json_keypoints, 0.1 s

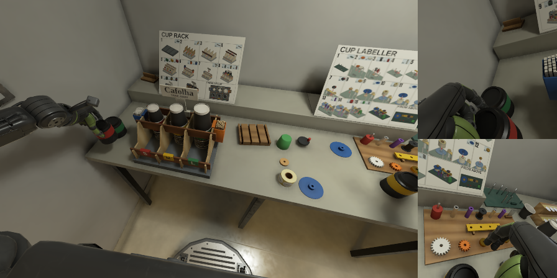R 443 -660 171, 15 5 -99, 70 -71 7, 76, tips 15 2 125, 23 92 126, 7 92 126, -10 40 66, -22 39 59. L 467 485 157, 14 -8 -99, -86 -51 -8, 42, tips 15 -7 124, 15 -84 125, 6 -44 63, -10 -41 57, -21 -41 51. Base. Head 8 50. Camera 97 10 603, 64 9 -77, 14 -99 0
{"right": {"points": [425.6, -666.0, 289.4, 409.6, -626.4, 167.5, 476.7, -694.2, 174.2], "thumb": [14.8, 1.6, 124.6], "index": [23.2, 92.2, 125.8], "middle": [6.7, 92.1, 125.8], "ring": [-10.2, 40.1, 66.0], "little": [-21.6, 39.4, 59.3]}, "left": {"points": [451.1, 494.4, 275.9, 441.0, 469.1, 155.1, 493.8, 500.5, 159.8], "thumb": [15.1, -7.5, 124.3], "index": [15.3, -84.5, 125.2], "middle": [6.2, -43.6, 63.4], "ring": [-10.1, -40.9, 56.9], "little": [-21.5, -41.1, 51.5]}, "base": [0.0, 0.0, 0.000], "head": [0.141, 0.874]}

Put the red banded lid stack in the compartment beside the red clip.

{"right": {"points": [425.6, -666.1, 289.4, 409.6, -626.4, 167.5, 476.7, -694.3, 174.1], "thumb": [14.8, 1.0, 124.6], "index": [23.2, 92.3, 125.7], "ring": [-10.3, 40.3, 65.5], "little": [-21.5, 39.4, 59.3]}, "left": {"points": [450.2, 487.3, 305.8, 446.7, 465.2, 185.7, 486.4, 489.1, 189.1], "thumb": [15.9, -18.6, 123.6], "index": [16.0, -74.2, 124.7], "middle": [6.3, -44.6, 62.8], "ring": [-10.0, -42.8, 56.0], "little": [-21.4, -42.0, 50.6]}, "base": [0.0, 0.0, 0.001]}
